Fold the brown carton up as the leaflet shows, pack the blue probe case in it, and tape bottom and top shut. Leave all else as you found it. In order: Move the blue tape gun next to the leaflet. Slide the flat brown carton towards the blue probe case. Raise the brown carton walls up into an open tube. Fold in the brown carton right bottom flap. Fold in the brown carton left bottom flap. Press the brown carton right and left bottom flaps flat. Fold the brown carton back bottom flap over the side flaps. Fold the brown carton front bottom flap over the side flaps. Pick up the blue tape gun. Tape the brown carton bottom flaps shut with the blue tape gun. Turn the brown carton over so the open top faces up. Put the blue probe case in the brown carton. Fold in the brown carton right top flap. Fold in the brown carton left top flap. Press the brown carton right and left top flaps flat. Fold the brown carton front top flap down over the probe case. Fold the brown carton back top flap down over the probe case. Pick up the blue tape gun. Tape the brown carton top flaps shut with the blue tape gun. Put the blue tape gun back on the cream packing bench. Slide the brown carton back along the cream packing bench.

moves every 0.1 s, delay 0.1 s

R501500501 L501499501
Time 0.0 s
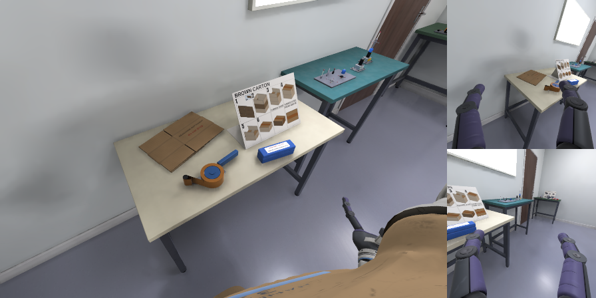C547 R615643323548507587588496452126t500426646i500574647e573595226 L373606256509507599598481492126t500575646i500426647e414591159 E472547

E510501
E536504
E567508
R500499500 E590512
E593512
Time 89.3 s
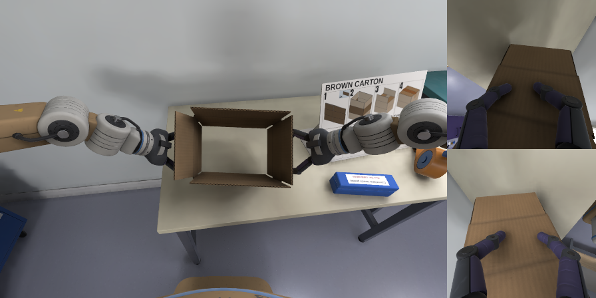C550 R542613342441575531500538408055t500464645i500536647e622541283 L474613342559575532500461592038t500529645i500475644e387544293 E500550

R495498484476500501500i500499500e483493516 L501497484476500499500t500505501i500493502
R494500484476500501500e480495518 L501500484476501499500t500504501i500493502
R494503484477500500500 L502503484476501499500i500495501
R495506484477500500500 L502505484476501499500
R494506485478500501500 L502507485477500500500
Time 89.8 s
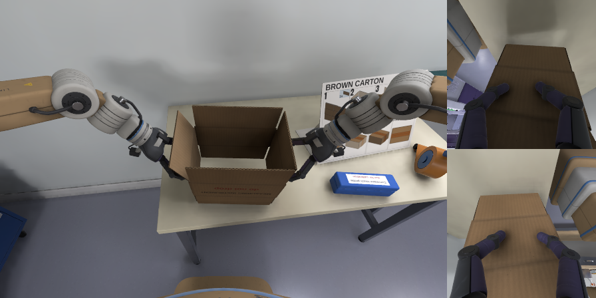C550 R541614333442581497500496400055t500464646i500535647e614536291 L473614333559581496500505600046t500532646i500470646e393540297 E500550

R495503491486500501500 L502504490486500500500i500496501
Lt500503500i500496501
R496498497i500501500
L503497498500500499500
hold
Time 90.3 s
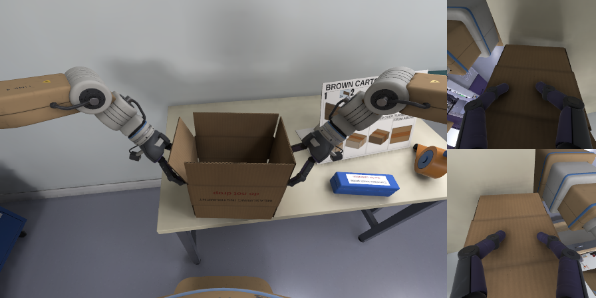C550 R541616329441579483500479402055t500464646i500535647e608537295 L473615330559579482500522598047t500533645i500470646e399541300 E500550

Ri500501500 B501499501
Li500496501 B504492504
L504498499 B509479511
B515465519
B519456524
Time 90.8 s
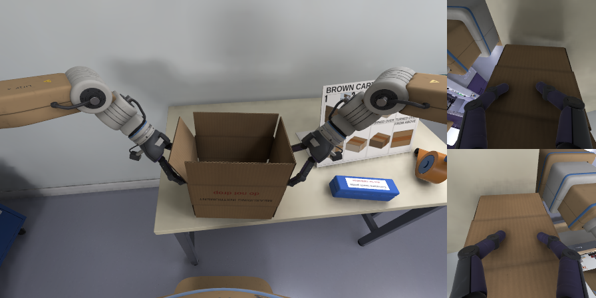C550 R542615330442580483499479402055t500464646i500535646e608537294 L474615330559579482500522598047t500534645i500470646e399541301 E500550

B521452526
R495497499500500501500 B521452526
B519459523
B514470517
B507484509
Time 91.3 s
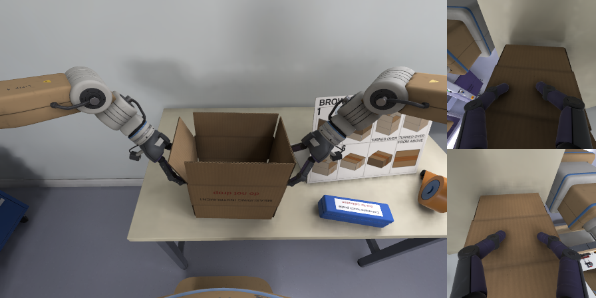C551 R540616329441579483500478402055t500464646i500535646e605537293 L472615330558579482500522598048t500534645i500470646e396541299 E500550

hold
hold
Ri500501501
hold
hold
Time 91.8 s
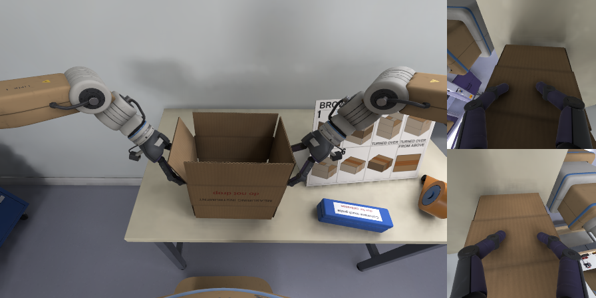C550 R541615330441579483500479402055t500464646i500535647e608537295 L473615330559579482500522598048t500534645i500470646e399541300 E500550

R497498499
Ri500502500
Rt500499500
hold
R496498499
R495502499 L504502498
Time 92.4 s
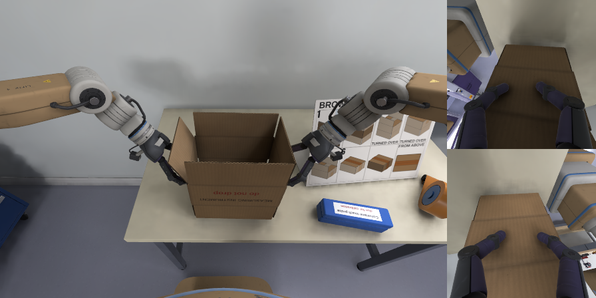C550 R541616329441579483500479402055t500464646i500535646e608537295 L473615330559579482500522598048t500534645i500470646e399541300 E500550

R492507498500500502500 L505508497501500498500
R492508498 L506509497
R492507499i500502501 L506507498
R492505499i500501501 L507505499
Ri500500501
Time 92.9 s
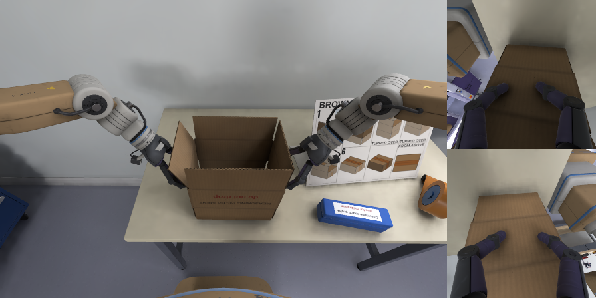C550 R541619329441579483500479402056t500465646i500537646e607539295 L473619329559579483500521598048t500534645i500469646e399543299 E500550

Rt500498501
Ri500499501
R493499499
R499492499501500502500i500498501 L507497499501500498500
R507483499503500503500t500497501 L506495500503500497500
R511468500507501506500i500499501 L503490502507500494500
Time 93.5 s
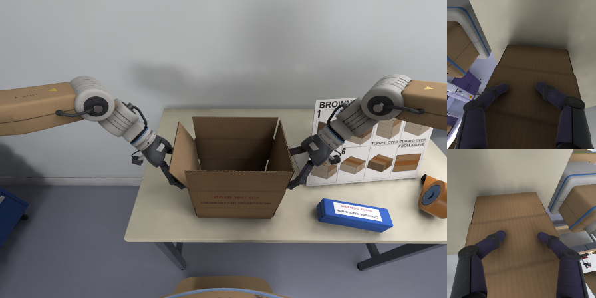C550 R542618330440578484500480402056t500463646i500536647e607539295 L473620330560578483500520598049t500534645i500468646e399544299 E500550

R512455501512503509500 L498485505512500491500
R507451502513503509500t500501500i500500499 L496484505513500491500i500498500
R501454502511502508500i500500499 L498486505511500492500
R490463502507501505500t500502499 L499490504508500494500
R479477501
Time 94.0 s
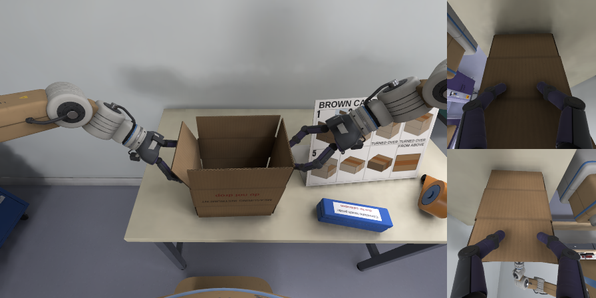C550 R545596332430571502497499400056t500463647i500535647e622533283 L473613333570571498502501600054t500535646i500465647e389545295 E500550

R471489501500500501500
R467498499
R467506499
R469514499e481507515
R473521499i500502501
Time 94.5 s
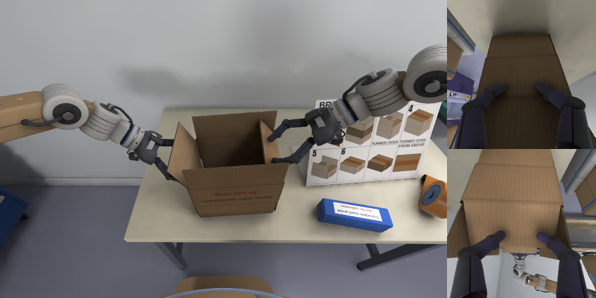C550 R529593332429570502498500400054t500464646i500534646e617533288 L473613334571570499503499600055t500535646i500464646e388545293 E500550

R478526499 Li500500501
R487527498t500500501 L502499499t500501501
R496525498i500502501
R509508498
R522486498
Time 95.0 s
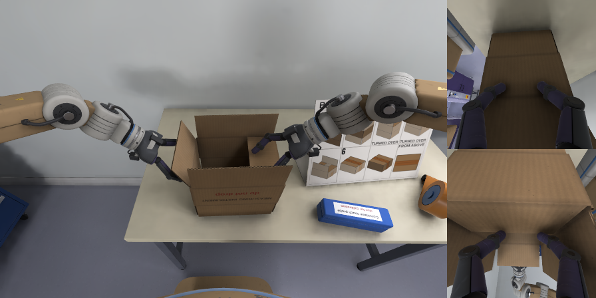C550 R522606332429570501498500400055t500464646i500536647e611540293 L473613334571570499502499600056t500536646i500464647e388545293 E500550

R534484498i500501500 L500498498
R541497498 L497497498
R537513498t500500499 L487491499
R528524498 L476483500
R511525498 L475475500
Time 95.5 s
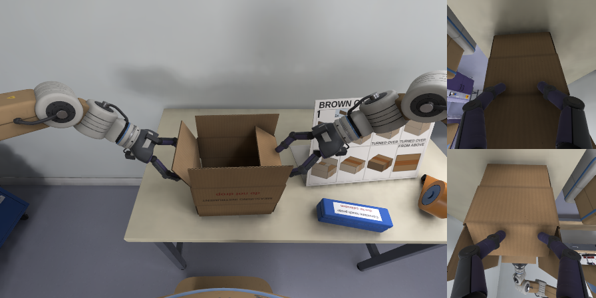C550 R540605332428570502497500400056t500464646i500536647e619538285 L470610334571570499502499600056t500536647i500464647e386544292 E500550

R496523499i500500501 L482469499
R491512500i500499500 L495468499
L509470498
L520475498
Ri500499500 L527481498
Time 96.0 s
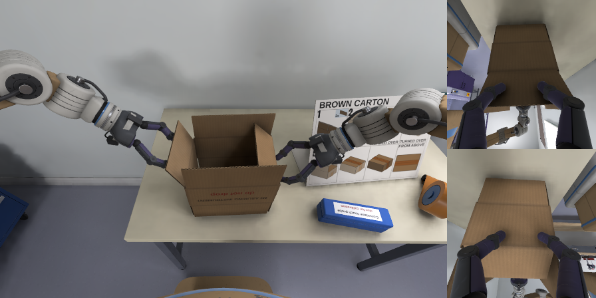C550 R540613332429570502497500400056t500464646i500536647e619542286 L467595334571570499502499600056t500536647i500464647e382536289 E500550

L532489498i500500499
L534497498
Rt500500501 L533505498
L531511498
L527518498e521510511
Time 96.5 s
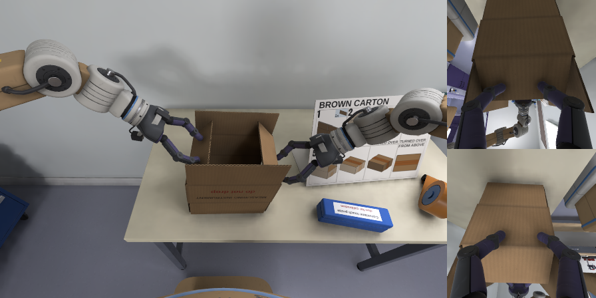C550 R540613332429570502497500400055t500464646i500536647e619542285 L483593333571570498503500600055t500536647i500464646e391536296 E500550

L522525498t500500499i500500501e519512509
L516529498
L510532498
L504523498
L500510498
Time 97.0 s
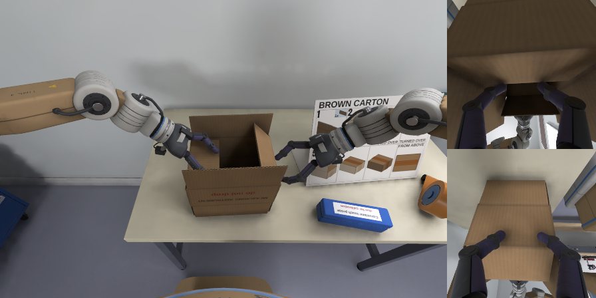C550 R540613332429570502497500400055t500464647i500536647e619542286 L492607333571570498503500600054t500536646i500465646e400543300 E500550

L499502499
Li500498501
R499498498t500498499i500502499 L499499499t500498501i500502501
R501482498t500486499i500516499 L490486499t500488500i500512500
R504460499t500475499i500532498 L478468500
R501448499t500466500i500537500 L477455499t500488500i500513500
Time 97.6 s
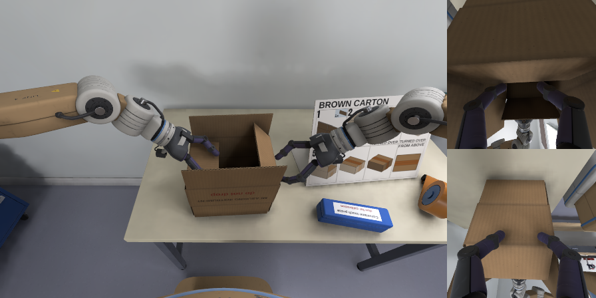C550 R540610332429570502497500400061t500460646i500538646e619541285 L491607333571570499502500600050t500533646i500467647e398544299 E500550

R494448498t500474500i500523500e501473501 L486452498t500488500i500512500
R487454499503497498500t500488501i500512500 L491455502496496500500t500496499i500507498
R483464498507493495500t500495500 L490464507490490501500t500488496i500519493
R479477497514486490500t500497499 L485475513483483503500t500499500i500502499
R477489497521480485500t500498499 L480486515478476504500t500493498i500510497
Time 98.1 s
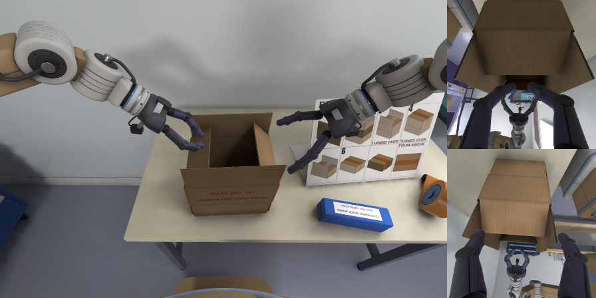C550 R536585332431572503502506400126t500427647i500574646e619527285 L483584335571571500494506600016t500518645i500485645e392532297 E500550

R475496496524477482500t500500499 L478491517476472504500t500504502i500494503
R474498495524476481500t500501500 L479492519475472504500t500499500i500502500
R475499495521475481500 L492492523476472503500t500503502i500495503
R476499496518474481500 L508492527477471503500t500498500i500502500
R476500496517473480500 L516492528477470504500t500501501i500496502
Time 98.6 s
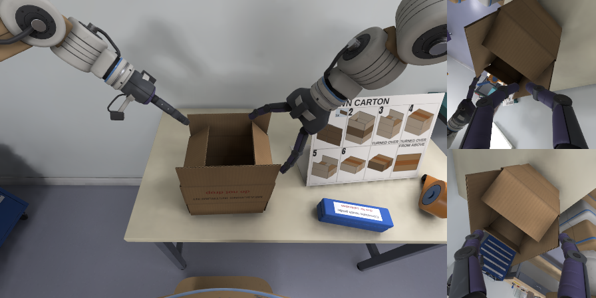C550 R524584330455588511549535420126t500425646i500575646e603514294 L474579346566575501448544573010t500515645i500489645e397527299 E500550

R475500495517473479500 L518493527478469504500
R475500495514472478500 L517494523478469504500t500501501i500497501
R475499495511471478500 L516497520478470504500e560485507
R475499495509471477500 L520508517484476503500e559495502
R476500495509472477500 L525521515492486502500
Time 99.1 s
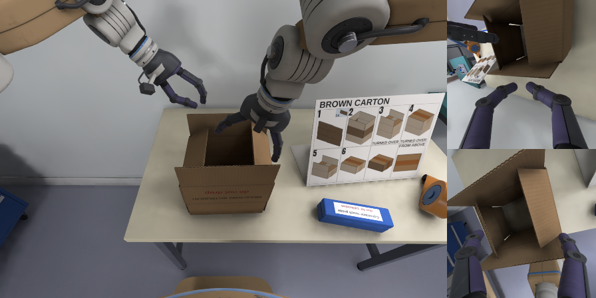C550 R511584329484597520592522468126t500426646i500574647e572501298 L483577360560580502420559510014t500516646i500485647e424520305 E500550

R483500496506481484500 L520520508498494501500
R493500498503492494500 L509508502
R500499498501498499500
hold
hold
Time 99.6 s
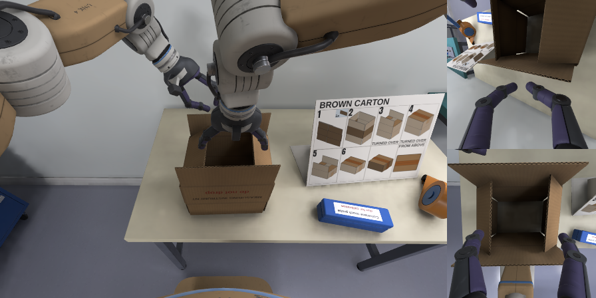C550 R505585328500597526600500498126t500426646i500574647e553498294 L490584365558581504419558495014t500516646i500485647e440524305 E500550

hold
L501499496
R501499498 L501499494
R502499498 L501499493
hold
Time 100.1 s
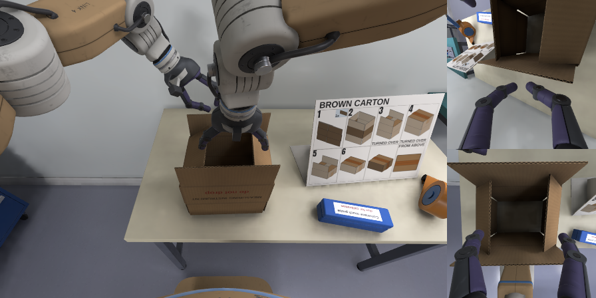C550 R505585328500597526600500498126t500426646i500574647e553498294 L490584365558581504419558495014t500516646i500485647e439524305 E500550

L500499496
hold
hold
Rt500497499i500502499
Rt500489494i500511494
Rt500480487i500521488
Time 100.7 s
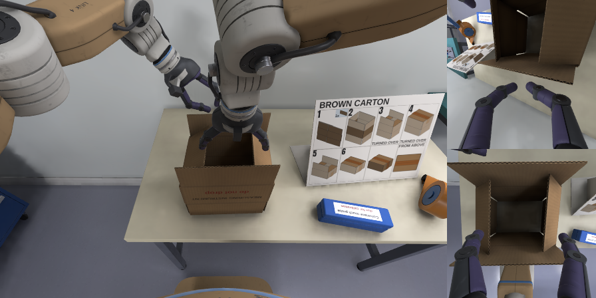C550 R505585328500597526600501498126t500422645i500577645e553498294 L490584365558581504419558495014t500516646i500485647e439524305 E500550

Rt500477483i500525484
Rt500483485i500519486
Rt500491491
hold
Rt500499499
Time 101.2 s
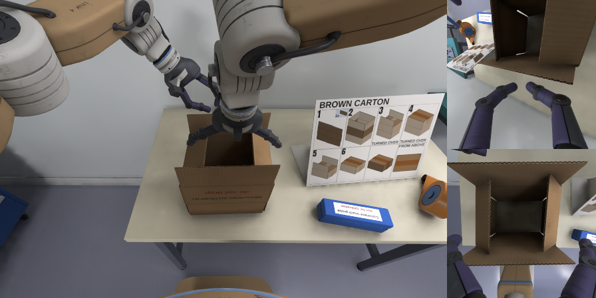C550 R505585328500597526600501498126t500399627i500600630e553498294 L490584365558581504419558495014t500516646i500485647e439524305 E500550

R500499499t500502502i500497502
R495510503500499500500i500497503
R489526509500496500500t500501501i500499501
R488537509500496500500t500502502i500496503
R492540506501497501500t500507505i500489507
R496535502t500501501i500501499
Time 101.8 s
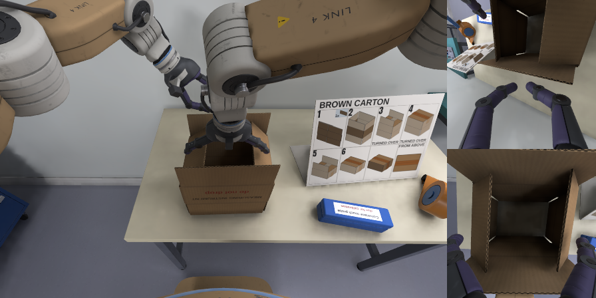C550 R501598331499597525600500502126t500402629i500596633e548505297 L490584365558581504419558495014t500516646i500485647e439524305 E500550

R499530499t500502502i500498501
R500526498t500498499i500502498
R501522498t500502501
R502516499t500506504i500494505
Rt500509506i500491506
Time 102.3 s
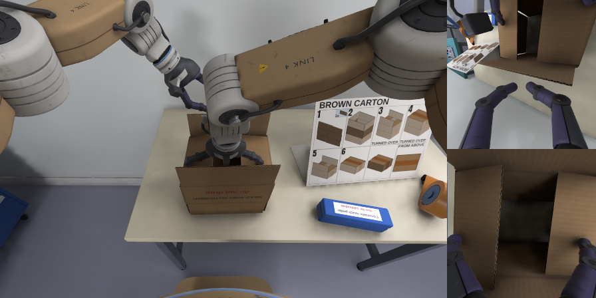C550 R500610333499596527600500502126t500400627i500599631e546515300 L490584365558581504419558495014t500516646i500485647e439524305 E500550

Rt500510507i500489507
Ri500487508
Rt500510508i500487509
Rt500511508i500487509
Ri500486509 L498500497500499500500
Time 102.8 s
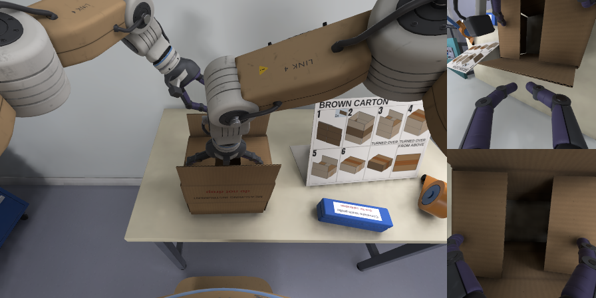C550 R500611333499596526600501502126t500401629i500598632e545516300 L490584365558581504419558495014t500516646i500485647e439524305 E500550

Rt500510507i500487508 L490504493500498498500e474506503
L484506490500497497500e454510503
Ri500488508 L485504489500497498500
R501507498i500489507 L490502488500497499500
Rt500509506i500490506 L496502487500499499500
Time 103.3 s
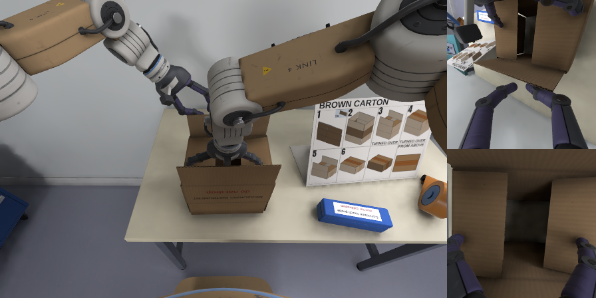C550 R500611333497596526600503502126t500402629i500597632e547516301 L485587362560580507421560491014t500515646i500485647e424528306 E500550

Rt500508506i500490506 L499501487
R502508498i500491506 L500501487
L501501487t500501500
R502508498i500492505 L501503487
Rt500507505i500493505 L501504486
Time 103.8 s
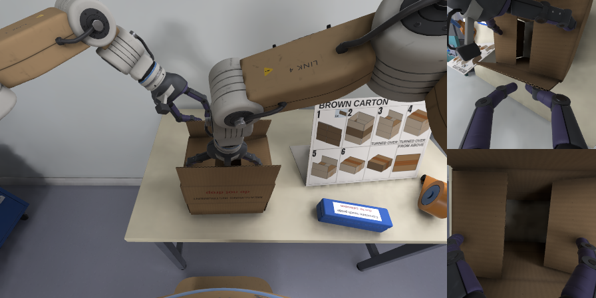C550 R500612333496596526600504502126t500401629i500597632e547516301 L484588355560579507421561492013t500514646i500485647e412533305 E500550

L501504487t500502500
R502508499 L501505487
L501507487t500503501
R502508499 L501511487t500504501
L502516486499500500500
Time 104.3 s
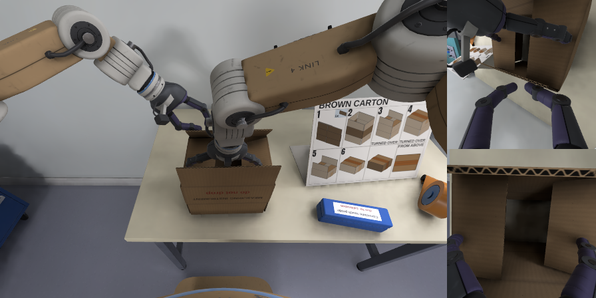C550 R500612333495596526600504502126t500401628i500597632e548516301 L484591351561579508421561492012t500513645i500485647e408536304 E500550

L502522488
L502526491t500507503
L501527495t500508504
L501524498t500510504
L501520500t500511505
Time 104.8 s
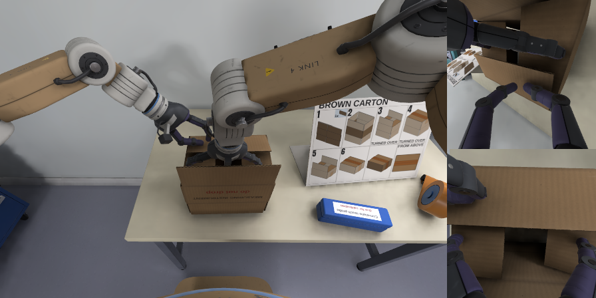C550 R500612333495596526600504502126t500401628i500597632e548517301 L484603347561579507421561491010t500511644i500485647e405545302 E500550

Lt500511504
L500506500t500513505
Rt500508506i500492505 Lt500515505
Ri500492506 Lt500516506
R502501497t500512508i500487508 Lt500518506
R502482497t500519511i500475513 Lt500519506
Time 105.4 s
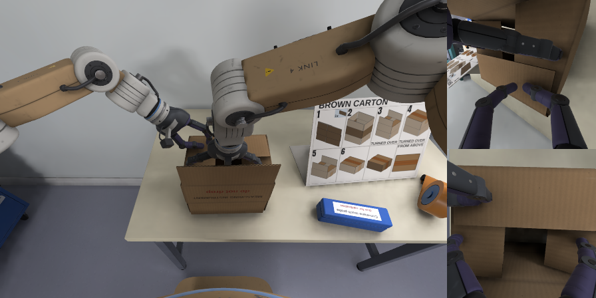C550 R500612333496596526600504502126t500401628i500596633e548517302 L484605347561579507421561491008t500510644i500485647e405546303 E500550

R503463497t500523513i500467515e497473490 Lt500520506
R504451495t500523512i500465511e503465488 Lt500521506
R508449490t500523510i500468507e509467489 Lt500523507
R511456485t500488496i500509499 Lt500523507
R509475489t500489498 Lt500524506
